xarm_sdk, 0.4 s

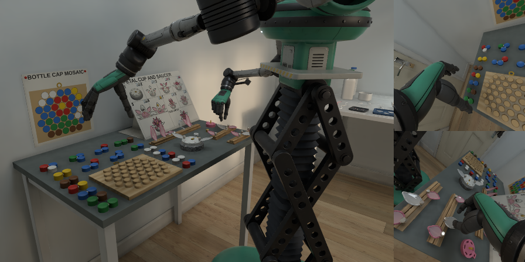R 109 -499 75, -3 4 -100, 65 76 1, 10, tips 15 29 124, 15 65 126, 6 43 75, -10 40 66, -21 39 59. L 550 15 247, 0 0 -100, -100 0 0, 96, tips 15 12 123, 21 -106 124, 4 -106 125, -13 -107 122, -28 -104 102. Base. Camera 392 851 476, -11 -94 -32, -99 11 1
right.set_servo_cartesian([108.7, -499.3, 75.1, 179.1, -2.7, 139.6])
right.set_gripper_position(87)
right.move_thumb(14.7, 29.2, 124.3)
right.move_index(14.9, 64.9, 125.5)
right.move_middle(6.5, 43.1, 74.6)
right.move_ring(-10.2, 40.1, 66.3)
right.move_little(-21.2, 39.2, 59.3)
left.set_servo_cartesian([550.1, 14.5, 246.5, 180.0, 0.0, -90.0])
left.set_gripper_position(850)
left.move_thumb(15.1, 12.0, 123.1)
left.move_index(21.1, -105.7, 124.2)
left.move_middle(4.0, -106.2, 125.3)
left.move_ring(-12.5, -106.9, 121.6)
left.move_little(-28.1, -104.4, 102.2)
base.move(0.0, 0.0, 0.0)

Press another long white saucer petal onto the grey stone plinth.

right.set_servo_cartesian([108.5, -499.4, 70.1, 179.3, -2.5, 139.5])
right.set_gripper_position(86)
right.move_thumb(14.4, 29.2, 124.4)
right.move_index(14.7, 64.7, 125.4)
right.move_middle(6.4, 43.3, 75.0)
right.move_ring(-10.0, 40.2, 66.7)
right.move_little(-21.6, 39.6, 58.9)
left.set_servo_cartesian([550.0, 14.7, 246.5, 179.9, 0.0, -89.9])
base.move(0.1, -0.2, 0.0)
